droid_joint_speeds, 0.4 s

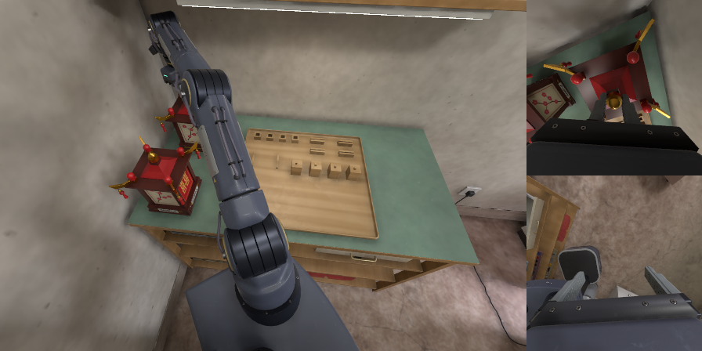R joints 28 1 1 83 -18 87 -28, 342 -463 348, 0 0 -100, 0 -100 0, 110. L joints 81 43 -22 25 17 94 28, 94 811 226, 0 0 -100, 88 48 0, 27. Torso joints 480. Base. Head 62 55. Camera 5 65 723, 27 51 -82, 88 -47 0

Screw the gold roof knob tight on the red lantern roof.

[0.00, 0.00, 0.00, 0.00, 0.00, 0.00, 0.00, 0.00, 0.03, -0.02, 0.16, 0.02, -0.15, -0.03, -1.51, 0.78, 0.000, 0.000, 0.000, 0.000, 0.00, 0.00]
